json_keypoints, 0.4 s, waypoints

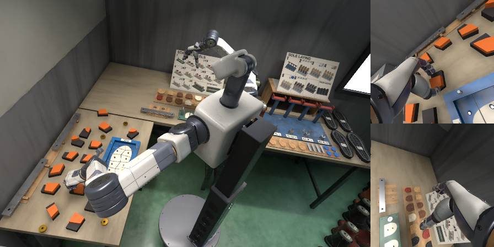R 538 -317 377, 0 0 -100, 100 0 0, 96, tips 15 -12 123, 21 106 124, 4 106 125, -13 107 122, -28 104 102. L 371 543 53, 0 0 -100, -74 -67 0, 42, tips 15 -19 124, 24 -76 125, 6 -76 125, -10 -40 66, -21 -39 60. Camera -276 712 1066, 43 -59 -68, -70 -70 16
{"right": {"points": [538.0, -317.3, 497.0, 480.0, -317.3, 377.0, 596.0, -317.3, 377.0], "thumb": [14.9, -11.9, 123.1], "index": [21.1, 105.6, 124.2], "middle": [3.9, 106.2, 125.3], "ring": [-12.6, 106.7, 121.6], "little": [-28.1, 104.4, 102.2]}, "left": {"points": [370.8, 543.0, 172.9, 347.8, 522.2, 52.9, 393.8, 563.8, 52.9], "thumb": [15.4, -19.4, 124.0], "index": [23.6, -76.4, 125.2], "middle": [6.5, -76.4, 124.7], "ring": [-9.9, -40.0, 66.0], "little": [-21.4, -39.0, 59.6]}}

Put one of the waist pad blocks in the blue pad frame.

{"right": {"points": [538.0, -317.4, 497.0, 480.0, -317.3, 377.1, 596.0, -317.3, 377.0]}, "left": {"points": [366.3, 545.8, 164.3, 340.8, 523.3, 44.4, 391.4, 568.5, 44.3], "thumb": [15.2, -15.4, 124.1], "index": [23.6, -78.2, 125.5], "middle": [6.5, -78.3, 124.9], "ring": [-9.4, -40.0, 66.2], "little": [-21.3, -39.1, 60.2]}}
